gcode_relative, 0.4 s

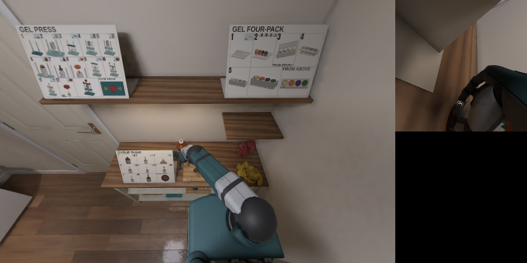R 604 329 834, 36 -20 -91, 50 86 1, 2, tips 18 34 106, 19 57 108, 7 45 64. Base. Camera 16 172 1912, 63 -1 -78, -2 -100 0

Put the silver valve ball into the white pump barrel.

G91 G1 X4.3 Y-3.1 Z82.5 A6.0 B4.1 C-8.5 S0.0
M100 (middle) 0.0 -0.5 1.0
